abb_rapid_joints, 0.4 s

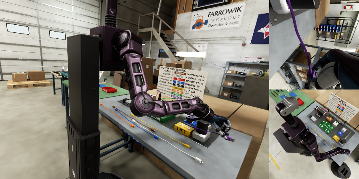R joints -16 32 28 95 -3 -45 -17, 347 -587 145, -8 -76 -65, 99 -11 0, 2, tips 13 29 104, 14 50 105, 5 38 52, -8 36 47, -18 34 43. Torso joints 883. Base. Camera -332 -702 463, 63 74 -24, 77 -64 8
MoveAbsJ [-16.0,31.5,27.9,95.1,-3.5,-45.3,-17.1], vmax, fine, tool0;
g_MoveTo 2.5;
Set_thumb [12.8,28.9,103.7];
Set_index [14.0,49.7,104.8];
Set_middle [5.1,38.2,52.3];
Set_ring [-8.2,35.7,47.3];
Set_little [-18.1,34.5,43.3];
Set_torso [883.2];
Set_base [0.0,0.0,0.0];

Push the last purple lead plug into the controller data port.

MoveAbsJ [-15.9,31.7,27.9,94.5,-3.2,-44.8,-17.1], vmax, fine, tool0;
g_MoveTo 0.1;
Set_thumb [13.9,38.9,100.7];
Set_index [14.8,39.9,100.6];
Set_middle [5.0,37.8,52.7];
Set_ring [-8.4,35.0,47.8];
Set_little [-17.6,34.1,43.4];
Set_base [-2.4,96.0,0.1];
